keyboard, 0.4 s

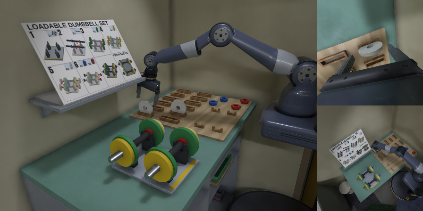R -79 407 1117, -18 97 13, -80 -22 55, 103. Base. Camera 517, -1 37 93, 100 3 0

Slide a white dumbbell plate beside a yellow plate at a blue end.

> a2 f3
